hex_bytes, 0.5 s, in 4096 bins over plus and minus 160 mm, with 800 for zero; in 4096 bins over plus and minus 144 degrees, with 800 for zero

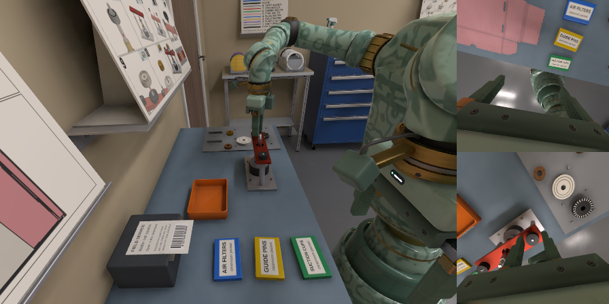R 80 313 634, -1 100 0, 37 0 93, 35. L 183 247 168, 0 100 0, -1 0 100, 110. Base. Camera 434, -2 53 85, 100 4 0

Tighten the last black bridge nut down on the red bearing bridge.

7FE7F78007FE80168ED60800800800800800800000800800800
